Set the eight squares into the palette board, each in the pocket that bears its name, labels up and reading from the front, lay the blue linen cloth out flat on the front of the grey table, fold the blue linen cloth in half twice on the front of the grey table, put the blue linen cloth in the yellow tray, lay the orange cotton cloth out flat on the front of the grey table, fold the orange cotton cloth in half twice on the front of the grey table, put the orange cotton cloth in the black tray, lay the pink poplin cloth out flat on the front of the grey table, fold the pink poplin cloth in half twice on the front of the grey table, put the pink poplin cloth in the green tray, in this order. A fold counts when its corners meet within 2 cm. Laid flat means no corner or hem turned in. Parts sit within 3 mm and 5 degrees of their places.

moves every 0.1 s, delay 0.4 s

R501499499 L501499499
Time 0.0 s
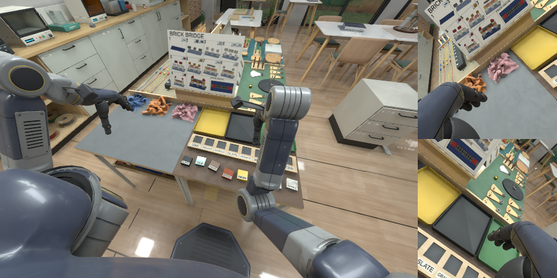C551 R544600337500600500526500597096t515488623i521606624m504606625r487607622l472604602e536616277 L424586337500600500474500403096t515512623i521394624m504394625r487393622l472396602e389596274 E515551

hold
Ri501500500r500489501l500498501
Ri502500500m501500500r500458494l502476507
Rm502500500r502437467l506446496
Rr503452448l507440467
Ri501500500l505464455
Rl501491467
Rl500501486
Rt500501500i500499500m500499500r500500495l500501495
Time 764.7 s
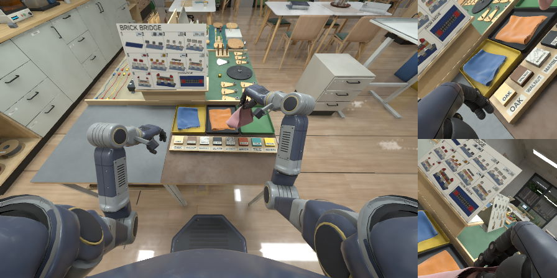C555 R538603369479590538458456579000t514535626i525549625m504550627r490543556l478542551e560624278 L446625330500600500470500405050t515486624i524420626m507420626r490459566l478461559e429631255 E500554

R518503525
R518506526
R517508526
R516509526
R515510525
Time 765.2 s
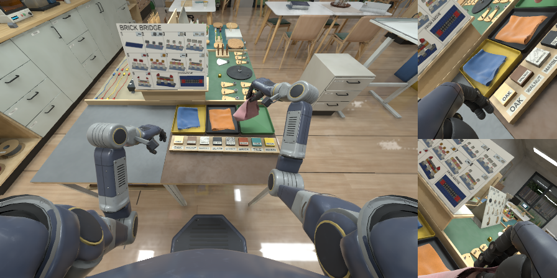C555 R549605383479590538457457579000t514535626i525549625m504550627r490543556l478542551e563618286 L446625330500600500470500405050t515486624i524420626m507420626r490459566l478461559e429631255 E500554

R516510524
R517511523
R517512522
R515511521
R514510519
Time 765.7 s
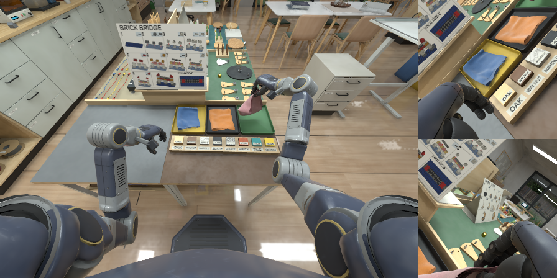C555 R558609398479590538457457579000t514535626i525549625m504550627r490543556l478542551e567611294 L446625330500600500470500405050t515486624i524420626m507420626r490459566l478461559e429631255 E500554

R511508515
R508505511
R503502505
hold
R499499499
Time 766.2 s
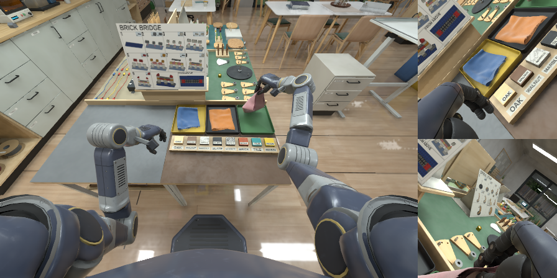C555 R564612410479590538457457579000t514535626i525549625m504550627r490543556l478542551e567597300 L443621329500600500470500405050t515486624i524420626m507420626r490459566l478461559e427626254 E500554

hold
R500499499
hold
hold
hold
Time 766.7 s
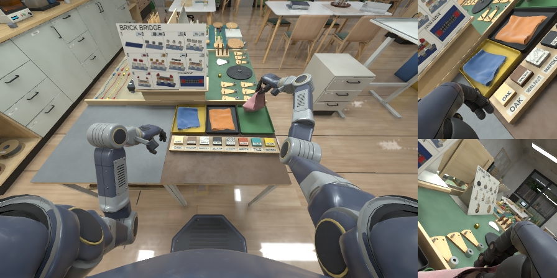C555 R566613413479590538457457579000t514535626i525549625m504550627r490543556l478542551e568593302 L443621329500600500470500405050t515486624i524420626m507420626r490459566l478461559e427626254 E500554

hold
hold
hold
hold
hold
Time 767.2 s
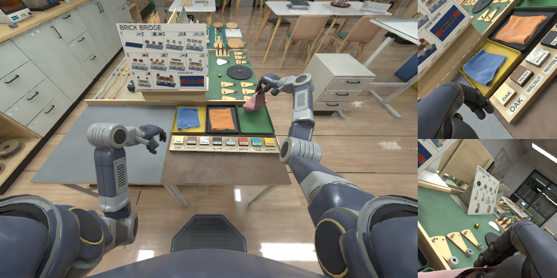C555 R566613413479590538457457579000t514535626i525549625m504550627r490543556l478542551e568593302 L443621329500600500470500405050t515486624i524420626m507420626r490459566l478461559e427626254 E500554

hold
hold
hold
hold
hold
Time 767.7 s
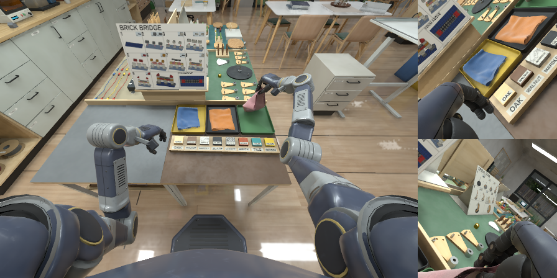C555 R566613413479590538457457579000t514535626i525549625m504550627r490543556l478542551e568593302 L443621329500600500470500405050t515486624i524420626m507420626r490459566l478461559e427626254 E500554

hold
hold
hold
hold
hold
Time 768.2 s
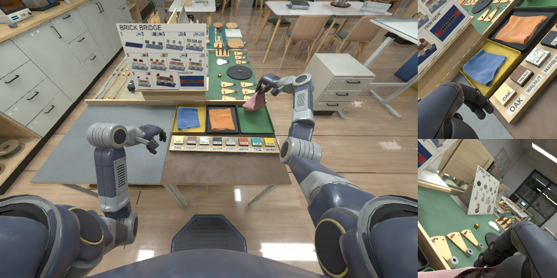C555 R566613413479590538457457579000t514535626i525549625m504550627r490543556l478542551e568593302 L443621329500600500470500405050t515486624i524420626m507420626r490459566l478461559e427626254 E500554

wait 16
R499499498
R496500498
R494503498
R495506496
R497509494
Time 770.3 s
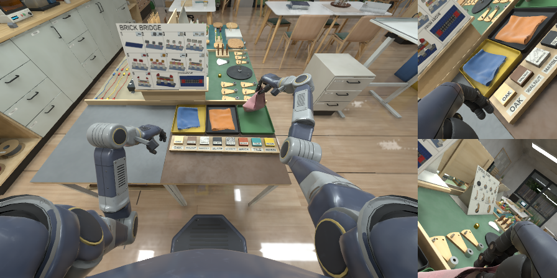C555 R566613413479590538457457579000t514535626i525549625m504550627r490543556l478542551e568593302 L443621329500600500470500405050t515486624i524420626m507420626r490459566l478461559e427626254 E500554

R500512491501500500500
R503512488502500501500
R505511486
R506509484502499501500
R506508483502499502500
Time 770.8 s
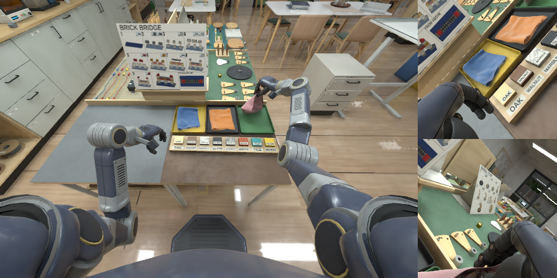C555 R564617412480590538457457579000t514535626i525549625m504550627r490543556l478542551e567596301 L443621329500600500470500405050t515486624i524420626m507420626r490459566l478461559e427626254 E500554

R507508482502500502500
R507508483503500501500
R507509483503500501500
R506510484503500502500
R506509484503500502500
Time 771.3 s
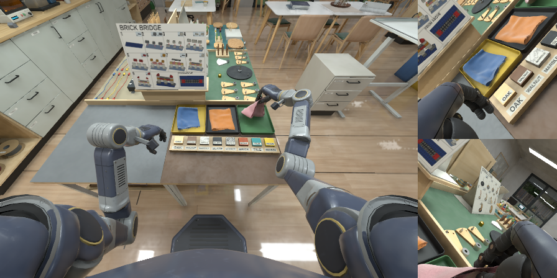C555 R570627405477588541458453577000t514535626i525549625m504550627r490543556l478542551e569609295 L446625330500600500470500405050t515486624i524420626m507420626r490459566l478461559e429631255 E500554

R507509484502500502500
R507510484502500501500
R506512485503500501500
R506513485503500502500
R505513485503500502500
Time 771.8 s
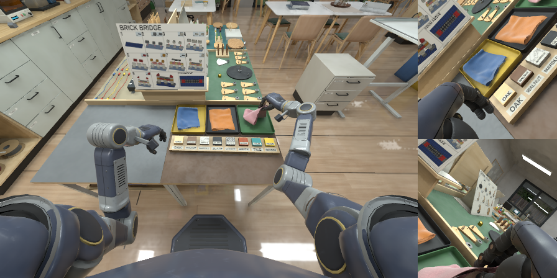C555 R573632396475585546459447575000t514535626i525549625m504550627r490543556l478542551e568617287 L446625330500600500470500405050t515486624i524420626m507420626r490459566l478461559e429631255 E500554

R505513486503499501500
R505513488503500501500
R504514491502500502500
R503516494500500501500
R503518497498500499500
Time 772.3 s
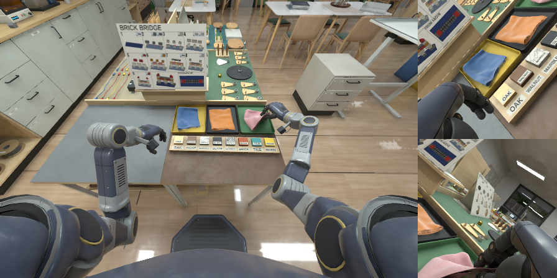C555 R576640389473582551461442572000t514535626i525549625m504550627r490543556l478542551e567622280 L446625330500600500470500405050t515486624i524420626m507420626r490459566l478461559e429631255 E500554

R502516499498500498500
R502513500498500499500
R502511500498500499500
R501507500
R500503500
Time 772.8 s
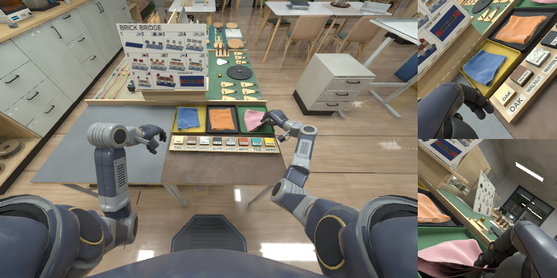C555 R579648386472581551461442571000t514535626i525549625m504550627r490543556l478542551e566624277 L446625330500600500470500405050t515486624i524420626m507420626r490459566l478461559e429631255 E500554

hold
hold
hold
hold
R500500500
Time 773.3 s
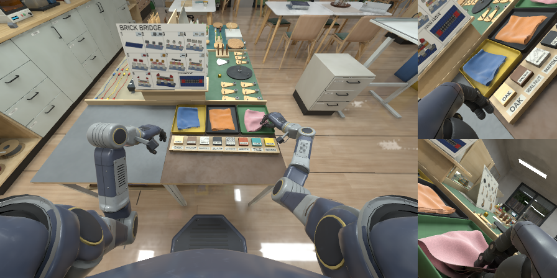C555 R579653386473583550461444573000t514535626i525549625m504550627r490543556l478542551e567623278 L446625330500600500470500405050t515486624i524420626m507420626r490459566l478461559e429631255 E500554

R500501501
R500501501
R500501501
R500501500
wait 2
R499498501
R498497503t503524491i497493497m501490494r500499501l500499501
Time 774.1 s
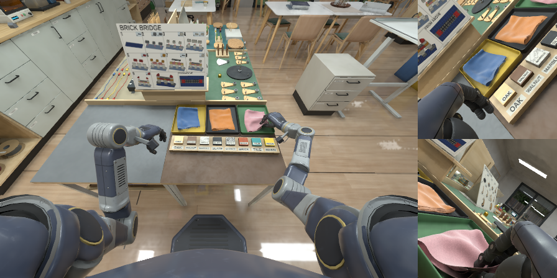C555 R579654387473583550461443573000t514535626i525549625m504550627r490543556l478542551e567622279 L446625330500600500470500405050t515486624i524420626m507420626r490459566l478461559e429631255 E500554

R498497503t502508496i499505500m502503497
R498497503t501494498i500515500m502516500r500498505l501498504
R497496503t500489499i499513499m500516499r500498509l501498507
R497496503t500487500i499514500m500514500
R498496502t500493500i499508500m500506499
R498497500t500498500i500504500m500502500r500500502l500500502
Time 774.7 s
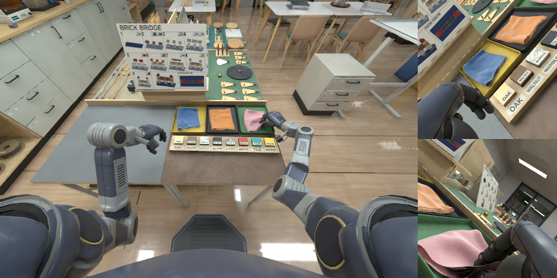C555 R579653388473583550461444573000t515536625i525551626m506552626r490542557l478541551e567622279 L446625330500600500470500405050t515486624i524420626m507420626r490459566l478461559e429631255 E500554

R499498498498500499500
R500499496496500498500m500499500
R501498495495500497500m500499500
R501498493494500496500
R501498493494500496500
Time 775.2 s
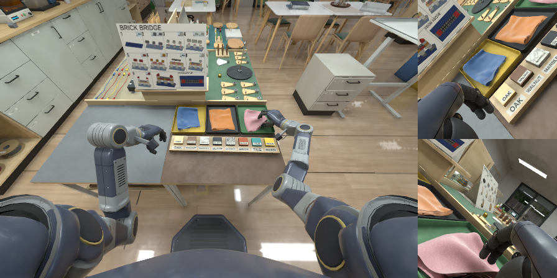C555 R578652390473583550461444573029t515525624i524569625m506569625r490540566l479539559e567621280 L446625330500600500470500405050t515486624i524420626m507420626r490459566l478461559e429631255 E500554

R501498493493500496500
R501497493493500497500
R502496494494500497500
R501497494495500497500
R501496494495500497500
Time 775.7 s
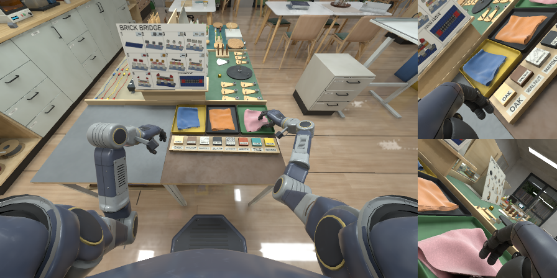C555 R578652387478588541458453578029t515525624i524569625m506568625r490540566l479539560e568622279 L446625330500600500470500405050t515486624i524420626m507420626r490459566l478461559e429631255 E500554

R501497495495500497500
R500497496497500498500
R500498498
R500499499499500500500
hold
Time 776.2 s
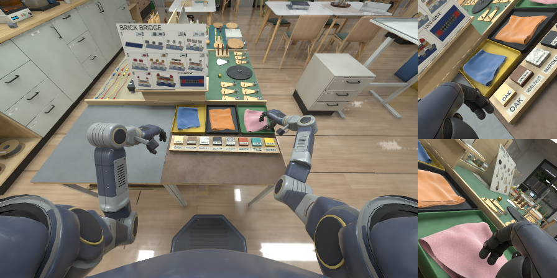C555 R579651383483594531455465582029t515525624i524569625m506568625r490540566l479539560e569622279 L446625330500600500470500405050t515486624i524420626m507420626r490459566l478461559e429631255 E500554

hold
R500495497
R500490495
R500485495499500499500
R501482495
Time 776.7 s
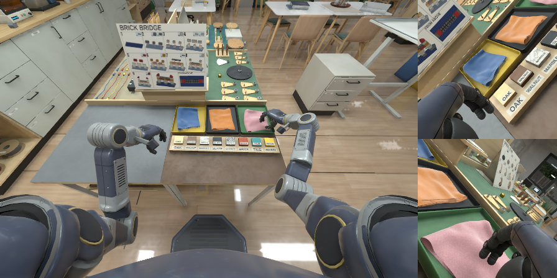C555 R580650382485595527455469584029t515525624i524569625m506568625r490540566l479539560e569621280 L446625330500600500470500405050t515486624i524420626m507420626r490459566l478461559e429631255 E500554

R505479493498500499500
R507478490497500499500
R508479490497500498500
R507482490
R506486493499499499500
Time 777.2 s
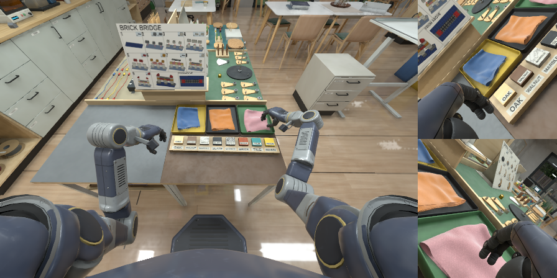C555 R580644381486595527455470584029t515525624i524569625m506568625r490540566l479539560e569621280 L446625330500600500470500405050t515486624i524420626m507420626r490459566l478461559e429631255 E500554

R504490495
R502494497499500500500
hold
hold
hold
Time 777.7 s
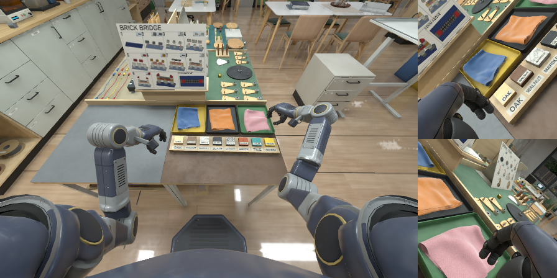C555 R584635376488597523454474585029t515525624i524569625m506568625r490540566l479539560e572620281 L446625330500600500470500405050t515486624i524420626m507420626r490459566l478461559e429631255 E500554

R499502501
R499504503501500500500
R499507505502500501500
R499510506502500501500
R499513507502500501500
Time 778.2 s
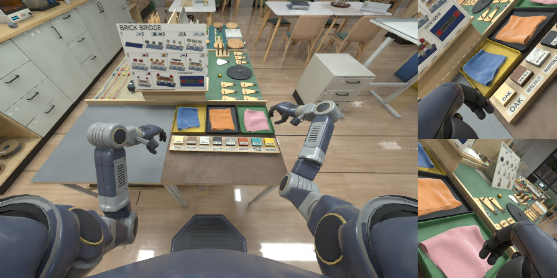C555 R585633375488597522454475585029t515525624i524569625m506568625r490540566l479539560e572619281 L446625330500600500470500405050t515486624i524420626m507420626r490459566l478461559e429631255 E500554

R499514508503500501500
R499514509503500501500
R499514509503500501500
R499513508503500502500
R499514507503500502500
